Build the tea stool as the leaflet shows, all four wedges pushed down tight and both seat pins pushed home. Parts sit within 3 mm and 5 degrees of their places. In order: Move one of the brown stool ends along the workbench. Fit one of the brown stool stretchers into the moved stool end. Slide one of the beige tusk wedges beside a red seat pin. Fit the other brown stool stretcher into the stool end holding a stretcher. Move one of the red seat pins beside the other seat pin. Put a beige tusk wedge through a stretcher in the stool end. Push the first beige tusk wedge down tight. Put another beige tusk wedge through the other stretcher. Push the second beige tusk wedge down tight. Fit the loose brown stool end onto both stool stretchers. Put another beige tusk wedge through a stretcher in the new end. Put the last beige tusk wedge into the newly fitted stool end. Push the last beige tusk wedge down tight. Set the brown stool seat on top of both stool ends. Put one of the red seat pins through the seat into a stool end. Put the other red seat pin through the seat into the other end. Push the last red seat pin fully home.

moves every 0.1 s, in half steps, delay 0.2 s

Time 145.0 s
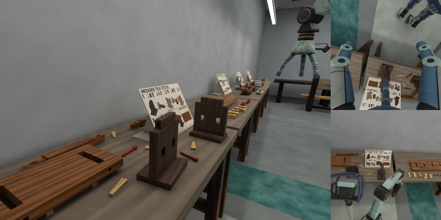C514 R656508473500600500430500429142t500418647i571541647m429541647e682421393

hold
B502501501
B505504502
B511509503
B517513505
B522517507
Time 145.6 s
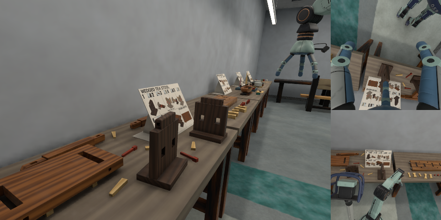C514 R654508473499600500430499429142t500418647i571541647m429541647e679421393

B526521509
B531524511
B535527512
B538531513
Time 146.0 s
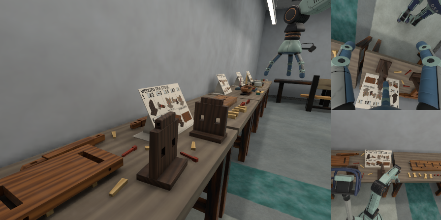C514 R636508474500600500432499427142t500418647i571541647m429541647e664421395

B541533513
B544535514
B545536515
B547537516
